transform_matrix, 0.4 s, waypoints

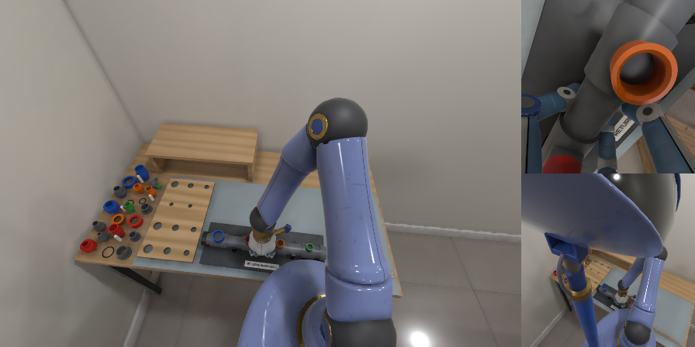R 291 180 35, -2 0 -100, -100 0 2, 16, tips 0 -38 146, 5 0 145, -4 1 146. Base. Camera 17 160 841, 61 6 -79, 10 -100 0
matrix: -0.002 -1.000 -0.017 0.291 -1.000 0.002 0.002 0.180 -0.002 0.017 -1.000 0.035; gripper: 0.016; thumb: 0.000 -0.038 0.146; index: 0.005 0.000 0.145; middle: -0.004 0.001 0.146
base: 0.000 0.000 0.000

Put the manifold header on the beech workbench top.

matrix: -0.006 -1.000 0.005 0.298 -1.000 0.006 0.006 0.176 -0.006 -0.005 -1.000 0.081; gripper: 0.034; thumb: 0.000 -0.012 0.136; index: -0.026 -0.015 0.117; middle: 0.028 -0.016 0.116
